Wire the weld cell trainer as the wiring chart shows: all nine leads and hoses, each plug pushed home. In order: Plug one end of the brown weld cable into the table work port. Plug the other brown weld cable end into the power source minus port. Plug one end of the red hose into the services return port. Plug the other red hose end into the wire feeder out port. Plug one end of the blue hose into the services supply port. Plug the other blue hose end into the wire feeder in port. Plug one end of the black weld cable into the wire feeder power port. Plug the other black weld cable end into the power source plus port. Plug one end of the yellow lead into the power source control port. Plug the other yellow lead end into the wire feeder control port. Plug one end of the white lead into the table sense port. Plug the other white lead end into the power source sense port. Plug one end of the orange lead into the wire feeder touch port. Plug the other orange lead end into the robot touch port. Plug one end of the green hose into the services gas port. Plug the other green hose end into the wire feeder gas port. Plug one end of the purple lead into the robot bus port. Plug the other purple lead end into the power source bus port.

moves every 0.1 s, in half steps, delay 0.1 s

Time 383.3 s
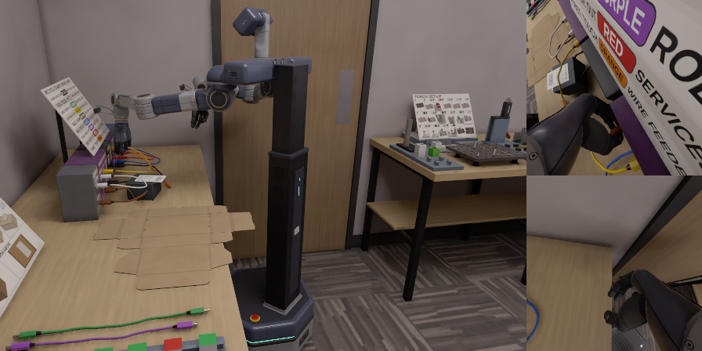C521 R407625766473592472520534592024t514527625i524566625m507566625r490540566l479539560e484586788 L333640688485591540476458588010t514468624i523443625m505442625r490457556l478458551e385576635

L490494498i497518492
L488498499501498502500m499513493
L487500500
L483498497t505470487
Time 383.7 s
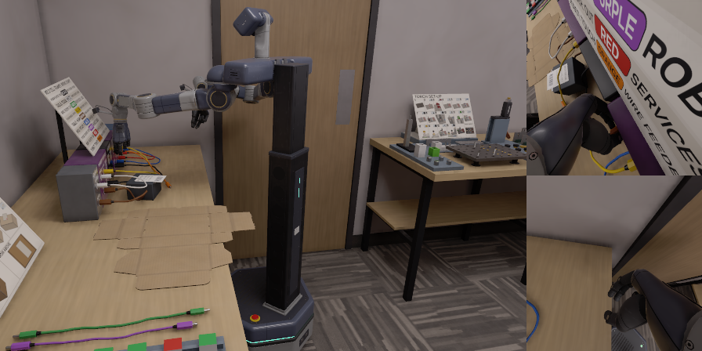C521 R407625766472592472520534592024t514527625i524566625m507566625r490540566l479539560e484586788 L332640688486591540476458587010t514468624i523443625m506443625r490457556l478458551e385576636

L482496495
L481496493
L481496491
L485496496
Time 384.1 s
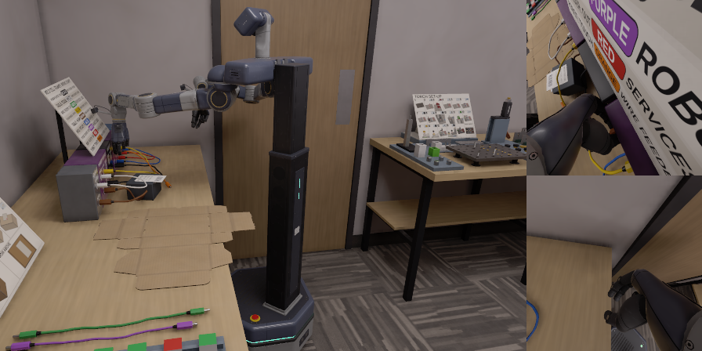C521 R407625766472592472520534592024t514527625i524566625m507566625r490540566l479539560e484586788 L330640688486591540476458587009t513467624i523443625m505442625r490457556l478458551e385576637

L487496500
L485498500
L486500502
L494500501t506470487i497516493m500515493
